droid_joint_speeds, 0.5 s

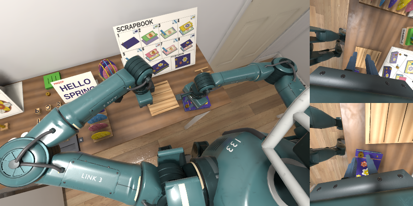R joints 81 12 -91 106 -99 89 162, 351 30 929, 0 1 -100, 92 38 0, 28. L joints 131 65 -120 127 -72 87 -22, 347 263 1060, 0 0 -100, 98 20 0, 26. Torso joints 416. Base. Camera 125 271 1596, 35 -10 -93, -17 -98 4

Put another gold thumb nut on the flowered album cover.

[0.02, 0.00, 0.02, 0.01, 0.03, 0.02, 0.00, 0.75, 0.00, 0.01, 0.00, 0.00, 0.00, 0.00, 0.00, 0.77, 0.000, -0.002, 0.005, -0.006]
